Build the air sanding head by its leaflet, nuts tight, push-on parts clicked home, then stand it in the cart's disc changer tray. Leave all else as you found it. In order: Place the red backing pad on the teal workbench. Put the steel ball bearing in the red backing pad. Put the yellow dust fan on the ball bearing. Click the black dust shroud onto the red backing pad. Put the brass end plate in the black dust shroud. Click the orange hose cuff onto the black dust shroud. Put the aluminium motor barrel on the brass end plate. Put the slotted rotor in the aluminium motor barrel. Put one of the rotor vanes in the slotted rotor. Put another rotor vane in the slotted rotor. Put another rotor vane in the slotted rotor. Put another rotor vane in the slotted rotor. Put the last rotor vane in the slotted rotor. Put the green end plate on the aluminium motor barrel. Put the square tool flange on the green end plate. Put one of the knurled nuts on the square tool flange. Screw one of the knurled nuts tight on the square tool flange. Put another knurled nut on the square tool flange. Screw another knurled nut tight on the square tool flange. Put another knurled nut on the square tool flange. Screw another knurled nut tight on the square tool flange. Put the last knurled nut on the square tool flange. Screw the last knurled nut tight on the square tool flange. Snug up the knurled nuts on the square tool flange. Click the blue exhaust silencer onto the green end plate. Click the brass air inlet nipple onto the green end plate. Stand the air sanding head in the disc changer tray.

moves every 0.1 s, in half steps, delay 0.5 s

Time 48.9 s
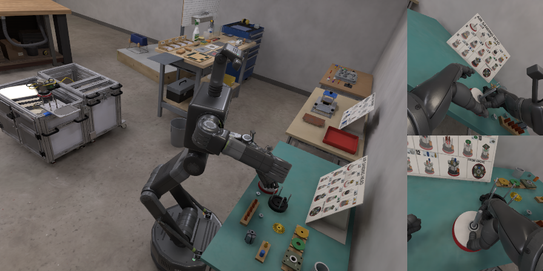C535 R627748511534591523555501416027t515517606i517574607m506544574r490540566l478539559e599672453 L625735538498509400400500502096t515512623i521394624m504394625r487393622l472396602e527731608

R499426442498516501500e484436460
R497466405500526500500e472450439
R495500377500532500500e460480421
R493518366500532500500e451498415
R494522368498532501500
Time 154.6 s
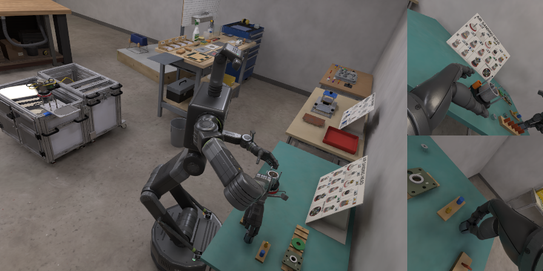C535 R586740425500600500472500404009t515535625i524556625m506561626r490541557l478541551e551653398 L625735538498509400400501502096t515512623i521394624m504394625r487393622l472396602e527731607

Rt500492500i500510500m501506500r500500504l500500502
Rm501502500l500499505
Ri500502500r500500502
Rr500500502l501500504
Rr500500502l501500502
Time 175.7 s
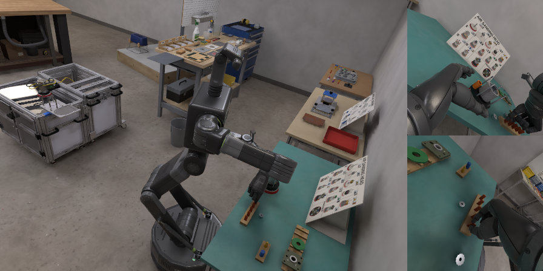C535 R601744475500600500451500413000t515537624i516556626m506544574r490540566l478539560e595657437 L625735538498509400400500502096t515512623i521394624m504394625r487393622l472396602e527731607

Rt503521491i504479491m500500497r500500497
R500496500i504479491m500500497r500500497l501501497
R500482500m500500497r500500497
R502466503500496500500i504479490m500500497r500500497l500500498
R514458520501482502500m500500497r500500497l500500498
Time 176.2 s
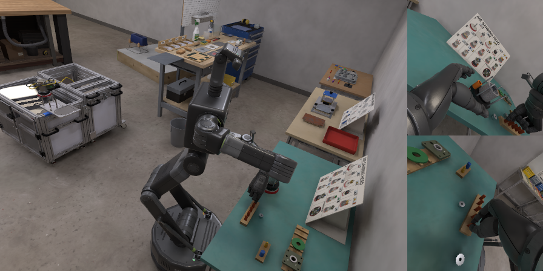C535 R601744475500600500451500413000t515539624i516553625m506544573r490540565l478539559e595657437 L625735538498509400400500502096t515512623i521394624m504394625r487393622l472396602e527731607

R526454538499464503500
R540444558495446503500t503521491m500500497r500501497l500501498
R550436572493432505500
R556434581493426505500m500500497l500501498
R556436581494426502500
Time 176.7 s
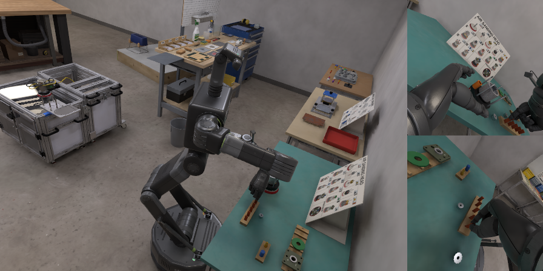C535 R601740476500600500453500412000t515540624i517552625m506544568r490540560l479540555e595655436 L625735538498509400400500502096t515512623i521394624m504394625r487393622l472396602e527731607

R555434579493426500500m500501498r500501499l500501499
R555434579493424500500
R555440579494424499500e498462540
R551454574494426499500r499502499e502496520
R540490558496440498500e508536509
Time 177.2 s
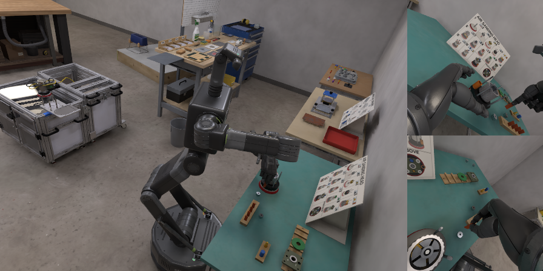C535 R613724493497600495507495400000t515540624i517552625m506544564r490541557l478541552e600644452 L625735538498509400400500502096t515512623i521394624m504394625r487393622l472396602e527731607

R530522540498456497500e512562499
R516538520499476498500e511566495
R505538504e506558491
R501524497502500499500e503536493
hold
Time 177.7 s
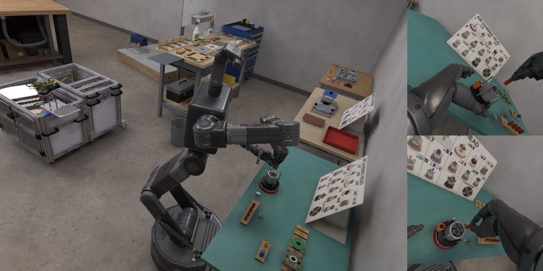C535 R627710514503599488568489427000t515540624i517552625m506545563r490543556l478542551e601635465 L625735538498509400400500502096t515512623i521394624m504394625r487393622l472396602e527731607

hold
hold
hold
hold
hold
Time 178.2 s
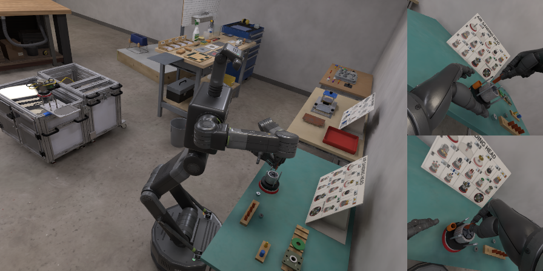C535 R631717518506599488578488438000t515540624i517552625m506545563r490543556l478542551e603649465 L625735538498509400400500502096t515512623i521394624m504394625r487393622l472396602e527731607

R498506494501500504500
R499512491502500506500
R499514491
R498512494
R497508495
R498506497
R498506497
R501508497
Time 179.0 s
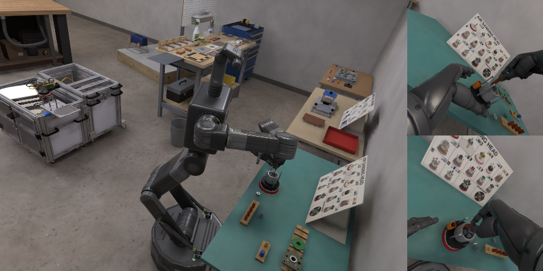C535 R630719517503599489578490438000t515540624i517552625m506545563r490543556l478542551e603650464 L625735538498509400400500502096t515512623i521394624m504394625r487393622l472396602e527731607

hold
hold
hold
hold
Rt504521491
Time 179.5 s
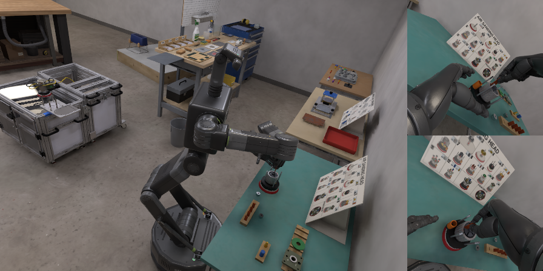C535 R630722517503599489578490438000t515540624i517552625m506545563r490543556l478542551e603651463 L625735538498509400400500502096t515512623i521394624m504394625r487393622l472396602e527731607

hold
hold
R498508494506500498500
R499520491511500495500
R499528491510500493500
R499528496
R501518497
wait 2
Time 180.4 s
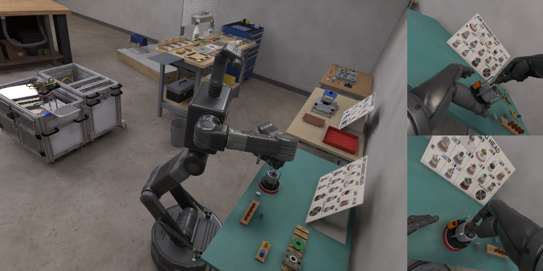C535 R630723517504599490578491438000t515540624i517552625m506545563r490543556l478542551e603652463 L625735538498509400400500502096t515512623i521394624m504394625r487393622l472396602e527731607

hold
Rt502511496i501490496
Rt499500500i500499500
Rt500499500i500501500
Rt500499500i500501500
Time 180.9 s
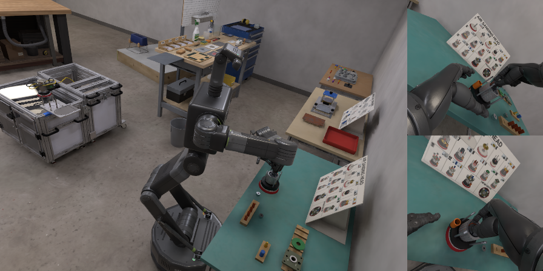C535 R630728516507600494578491438000t515540624i517552625m506545563r490543556l478542551e603655461 L625735538498509400400500502096t515512623i521394624m504394625r487393622l472396602e527731607

R499500498t501498500i500502500
Rt501498500i500502500
Rt501495500i500506500m500499504r500498504l501498502
Rt500496500i499505500r500499503l500499503
Rt500498500m500499508r500498507l501498506
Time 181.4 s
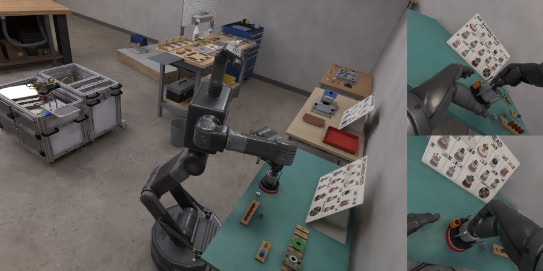C535 R630728516507600494578491438000t514538624i516553626m506545562r490543556l478542551e603655461 L625735538498509400400500502096t515512623i521394624m504394625r487393622l472396602e527731607

Ri499502500m500500505r500500504l500500504
Rt500499500m500501504r500500504l500500502
Rm500500502r500500502l500500502
Rt500498500m500500502r500500502
Rm500500502
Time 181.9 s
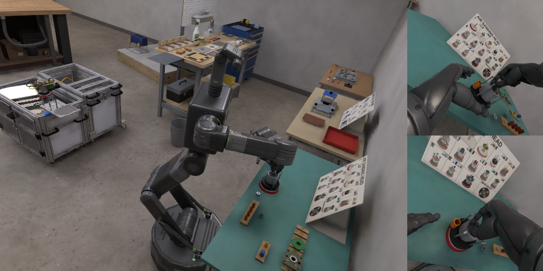C535 R630728516507600494578491438002t515534624i516558626m506544566r490542558l478540553e603655461 L625735538498509400400500502096t515512623i521394624m504394625r487393622l472396602e527731607

Rm500500502r500499501l501500501
R501488497r500499501
R499470498
R493452490501508502500t500500501r500500501l500499501
R483440475501520502500t500501500
R471450454501538502500e495454482
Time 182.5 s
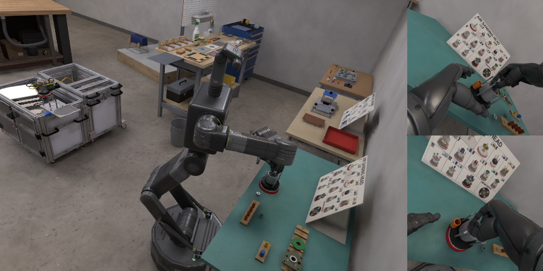C535 R630728516507600494578491438005t515533624i515560626m506544573r490541565l478540558e603655461 L625735538498509400400500502096t515512623i521394624m504394625r487393622l472396602e527731607

R457482435502558503500e492450488
R449508419504570502500e490450482
R444518412504574502500e487458475
R441520412504576502500e486482459
R442522416504574502500e483510441
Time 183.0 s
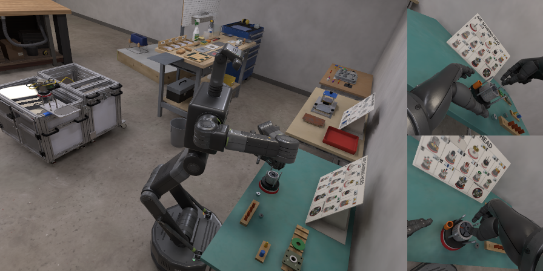C535 R628718513506600495571492430004t515533624i515560626m506544574r490541566l478539560e602651459 L625735538498509400400500502096t515512623i521394624m504394625r487393622l472396602e527731607

R441524415504574502500e479510439
R441528415504574502500e473500433
R444534419503572501500e471508433
R446548426503566501500
R457552442503548501500
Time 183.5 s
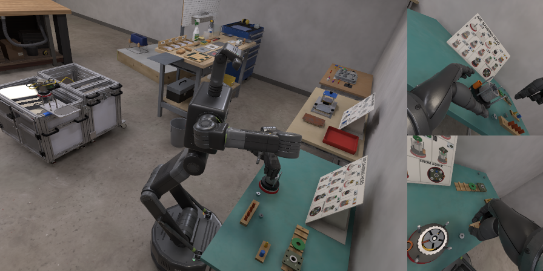C535 R614720492501600496516496401004t515533624i515560626m506544574r490541566l478539560e600640452 L625735538498509400400500502096t515512623i521394624m504394625r487393622l472396602e527731607

R476548468503526501500
R492534488500510500500
hold
R501502502
hold
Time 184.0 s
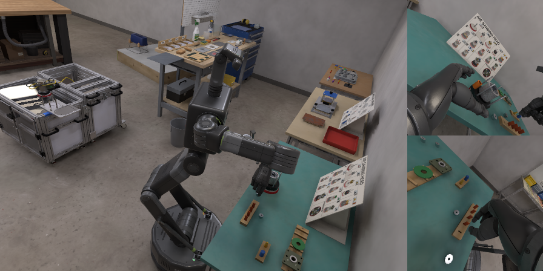C535 R599730472500600500455500411004t515533624i515560626m506544574r490541566l478539560e592644434 L625735538498509400400500502096t515512623i521394624m504394625r487393622l472396602e527731607

hold
hold
Rt500498500i500502499
hold
Ri500502500
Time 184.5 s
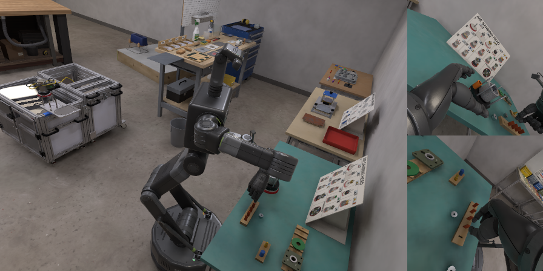C535 R597736469500600500448500415004t515533624i515560626m506544574r490541566l478539560e591649430 L625735538498509400400500502096t515512623i521394624m504394625r487393622l472396602e527731607

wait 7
R501500502
hold
hold
hold
R497516499
R496534501500498500500
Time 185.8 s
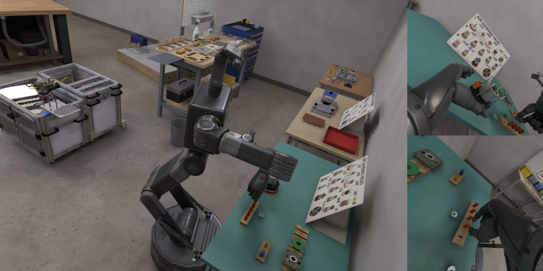C535 R597736469500600500448500414007t515532624i516562625m506544574r490541566l478539560e591649430 L625735538498509400400500502096t515512623i521394624m504394625r487393622l472396602e527731607

R496536501
R498528501
R500516500
hold
hold
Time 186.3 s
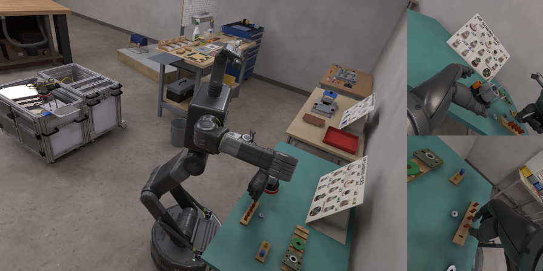C535 R597738469500600500448500414007t515532624i516562625m506544574r490541566l478539560e591650431 L625735538498509400400500502096t515512623i521394624m504394625r487393622l472396602e527731607

hold
Rt500505500i500495500
hold
Ri500495500
Rt500504500i501495500
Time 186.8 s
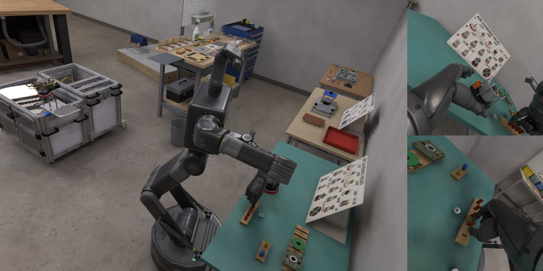C535 R597744470500600500449500414007t515532624i516562625m506544574r490541566l478539560e592654432 L625735538498509400400500502096t515512623i521394624m504394625r487393622l472396602e527731607

Rt500504500i501495500
Rt500504500i501494500
Rt500504500i500499499
Rt500503499i500495498
Rt501511496i502487495m500500498r500500498l501501498
Rt502518492i504479491m500500497r500500497
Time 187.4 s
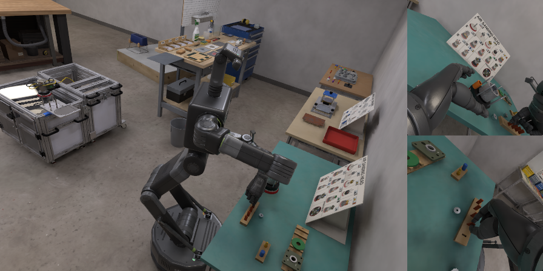C535 R597744470500600500449500414000t515538624i516556626m506544574r490541566l478539560e592654432 L625735538498509400400500502096t515512623i521394624m504394625r487393622l472396602e527731607

Rt502520491i504478490m500500497l501501497
R500498500i504478490m500500497r500500497
Rt502519492m500500497r500500497l500500498
Rm500500497l500500498
Rm500500497r500500497l500500498
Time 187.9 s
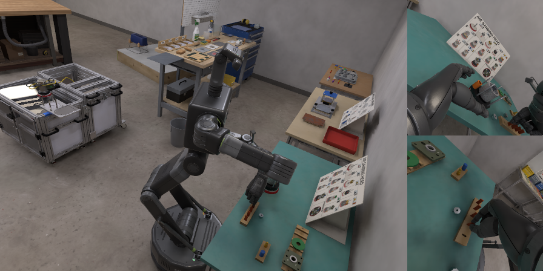C535 R597744470500600500449500414000t515540624i516554626m506544573r490541565l479539559e592654432 L625735538498509400400500502096t515512623i521394624m504394625r487393622l472396602e527731607

R500490500
R500474500m500500497r500501497l500501498
R511460509501508502500
R528450529499524503500m500500497r500501498l500501498
R546442553496544505500
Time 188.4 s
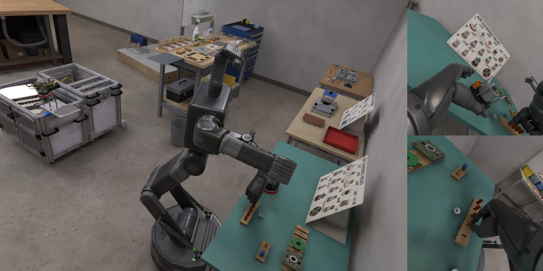C535 R597744469500600500449500414000t515541624i517553626m506544568r490541561l479540555e592654432 L625735538498509400400500502096t515512623i521394624m504394625r487393622l472396602e527731607

R562434572496560508500
R569426581497570509500t503519492m500501499r500501499l500501499
R571420582498574508500
R570422580501572509500e523484562
R570426580501572509500
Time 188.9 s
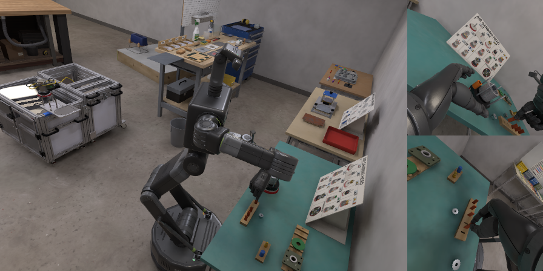C535 R600735474499600500439499421000t515541624i517553625m507544564r490542557l478541552e592650433 L625735538498509400400501502096t515512623i521394624m504394625r487393622l472396602e527731607

R566450574503566508500
R553492558502554506500
R533524538502536503500
R514538517
R502532503
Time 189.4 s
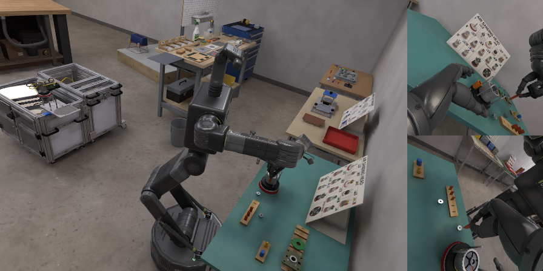C535 R618715495490600501404491473000t514541624i517553625m507545563r490542556l478542551e599647448 L625735538498509400400500502096t515512623i521394624m504394625r487393622l472396602e527731607

R499516498
Rt504519492r500501499
hold
hold
R499500498500502500500
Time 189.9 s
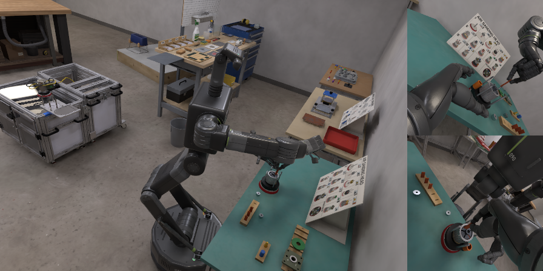C535 R628716507487599506401486507000t514541624i517553625m507545563r490542556l478542551e603652460 L625735538498509400400500502096t515512623i521394624m504394625r487393622l472396602e527731607

hold
hold
hold
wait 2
Rt505519492
R498498497
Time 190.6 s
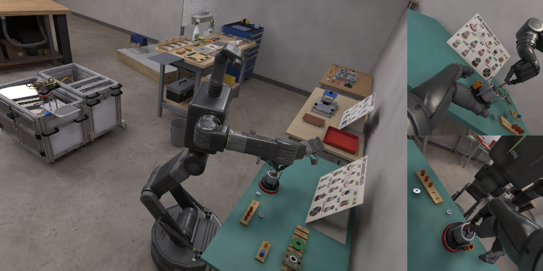C535 R628717507487599506401487507000t515541624i517553625m507545563r490543556l478542551e603653460 L625735538498509400400500502096t515512623i521394624m504394625r487393622l472396602e527731607

hold
R498498497
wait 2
R500504500503496498500
R501510502505492497500
R499512503
R501510504502498499500
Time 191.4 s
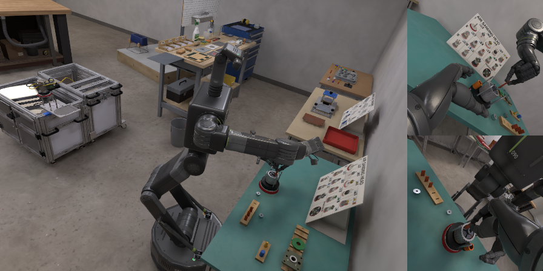C535 R628717506487599506401487507000t515541624i517553625m507545563r490543556l478542551e603653459 L625735538498509400400500502096t515512623i521394624m504394625r487393622l472396602e527731607

R499508503
R498506501
R499508498
R501512497
hold
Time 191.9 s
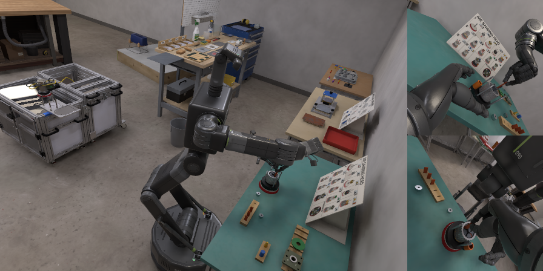C535 R628720507488599508401488504000t515541624i517553625m507545563r490543556l478542551e603654460 L625735538498509400400500502096t515512623i521394624m504394625r487393622l472396602e527731607

hold
R499510496
hold
Rt506519492i503479491
hold
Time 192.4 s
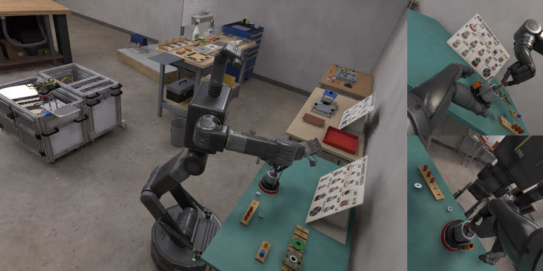C535 R628721508489599508401488503000t515541623i517553626m507545563r490543556l478542551e603655461 L625735538498509400400500502096t515512623i521394624m504394625r487393622l472396602e527731607

hold
hold
R501504494
R499498496
R501496497
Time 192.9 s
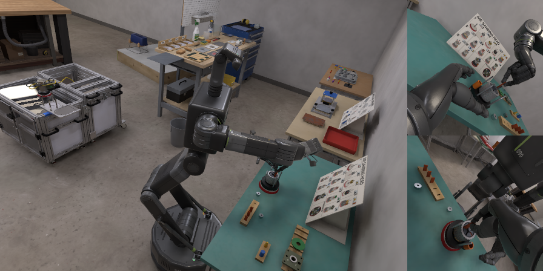C535 R628721508489599508401488503000t515542623i517553626m507545563r490543556l478542551e603655461 L625735538498509400400500502096t515512623i521394624m504394625r487393622l472396602e527731607

R500498500
R498502501
R497504499
R497508499
R499510498
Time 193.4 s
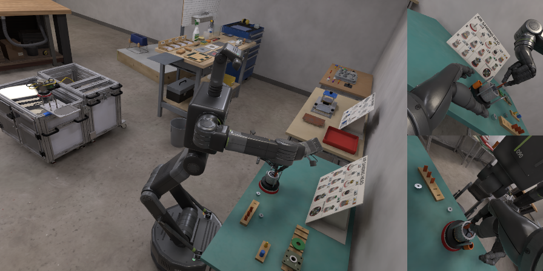C535 R628720508489599508401488503000t515541624i517553626m507545563r490543556l478542551e603655460 L625735538498509400400500502096t515512623i521394624m504394625r487393622l472396602e527731607

hold
R499510496
hold
hold
hold
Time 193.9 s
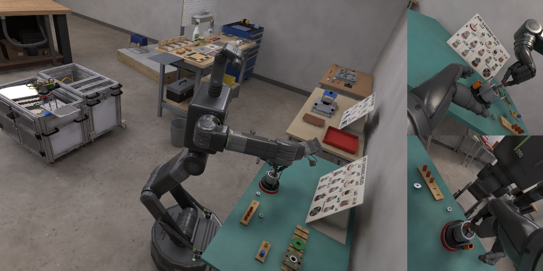C535 R628721508489599508401488503000t515542623i517553626m507545563r490543556l478542551e603655461 L625735538498509400400500502096t515512623i521394624m504394625r487393622l472396602e527731607

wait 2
R501502494
R501496494
R501496497
hold
R499502498
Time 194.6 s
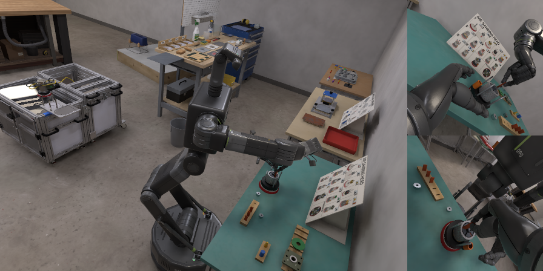C535 R628721508489599508401488503000t515542623i517553626m507545563r490543556l478542551e603655461 L625735538498509400400500502096t515512623i521394624m504394625r487393622l472396602e527731607

R499504498
R497506499
R497510499
hold
Rt506518493
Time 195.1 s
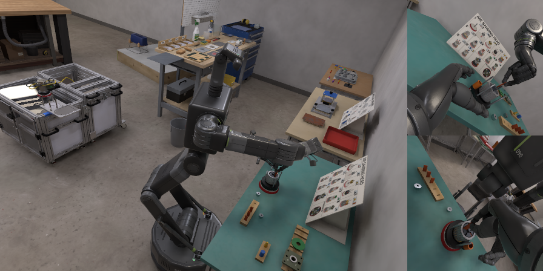C535 R628720508489599508401488503000t516541624i517553626m507545563r490543556l478542551e603655461 L625735538498509400400500502096t515512623i521394624m504394625r487393622l472396602e527731607

hold
hold
hold
hold
hold
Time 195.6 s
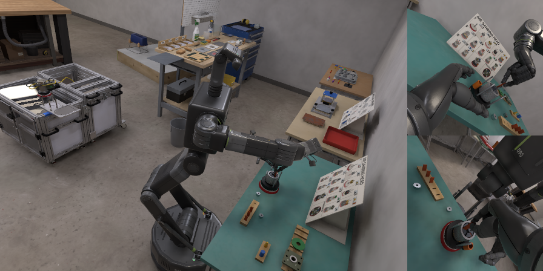C535 R628721508489599508401488503000t515542623i517554626m507545563r490543556l478542551e603656461 L625735538498509400400500502096t515512623i521394624m504394625r487393622l472396602e527731607

R501506497
R501502497
R501500497
R501500497i504478489
R501500497
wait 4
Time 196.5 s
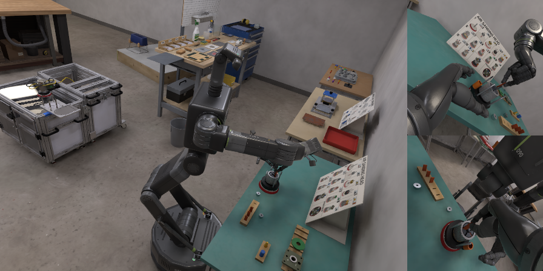C535 R628721508489599508401488503000t516542624i517554626m507545563r490543556l478542551e603655461 L625735538498509400400500502096t515512623i521394624m504394625r487393622l472396602e527731607

hold
R499498498
R499498498501500502500
R502498499501496504500
R502498499498492508500
R500498500498490511500
R501498502498492511500
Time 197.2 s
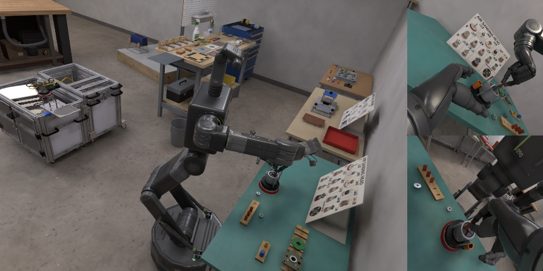C535 R628721508489599508401488503000t516541624i516553625m507545563r490543556l478542551e603655461 L625735538498509400400500502096t515512623i521394624m504394625r487393622l472396602e527731607

hold
R499498498499498503500
Rt503519492i504479491
hold
hold
